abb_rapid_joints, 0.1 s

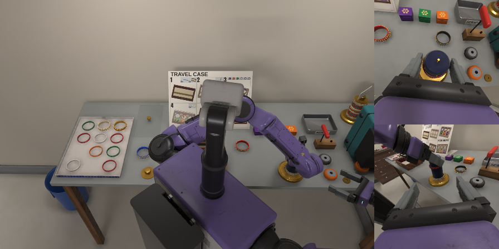R joints 82 45 73 59 152 92 -138, 583 -179 877, -8 98 -21, 100 8 0, 94. L joints 118 -14 46 81 -65 -89 -26, 568 0 868, 58 45 -68, 62 -79 0, 68. Torso joints 671. Base. Camera -271 -296 1858, 44 55 -71, 76 -65 -2
T_ROB_R: MoveAbsJ [81.8,44.7,72.9,59.4,152.0,91.6,-137.9], vmax, fine, tool0;
T_ROB_R: g_MoveTo 94.0;
T_ROB_L: MoveAbsJ [118.2,-14.1,46.4,80.9,-65.5,-89.1,-26.0], vmax, fine, tool0;
T_ROB_L: g_MoveTo 67.6;
Set_torso [671.4];
Set_base [0.0,0.0,0.0];

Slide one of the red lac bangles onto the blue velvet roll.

T_ROB_L: MoveAbsJ [116.3,-14.7,45.5,80.2,-66.9,-88.5,-25.2], vmax, fine, tool0;
T_ROB_L: g_MoveTo 65.7;
Set_base [0.1,0.0,0.0];
